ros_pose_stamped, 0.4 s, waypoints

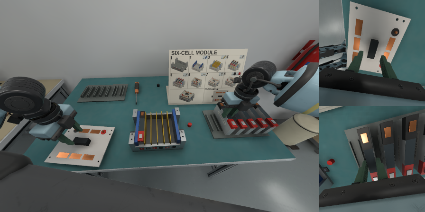R 533 -254 85, -1 0 -100, 22 -98 0, 22. L 323 368 95, -1 -1 -100, 100 8 -1, 46. Base. Head 9 48. Camera 185 12 477, 66 11 -74, 16 -99 0
right_pose: {position: {x: 0.5334, y: -0.2540, z: 0.0852}, orientation: {x: 0.994, y: 0.108, z: -0.004, w: 0.001}}
right_gripper: {position: 0.0217}
left_pose: {position: {x: 0.3234, y: 0.3680, z: 0.0945}, orientation: {x: -0.677, y: -0.736, z: 0.006, w: 0.001}}
left_gripper: {position: 0.0459}
base: {forward: 0.0000, left: 0.0000, turn_left: 0.000}
head: {pan: 0.158, tilt: 0.832}

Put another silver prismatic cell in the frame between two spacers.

right_pose: {position: {x: 0.5336, y: -0.2532, z: 0.1319}, orientation: {x: 0.994, y: 0.108, z: -0.002, w: 0.001}}
right_gripper: {position: 0.0000}
left_pose: {position: {x: 0.3226, y: 0.3684, z: 0.0950}, orientation: {x: -0.677, y: -0.736, z: 0.005, w: 0.001}}
base: {forward: 0.0000, left: 0.0001, turn_left: 0.000}
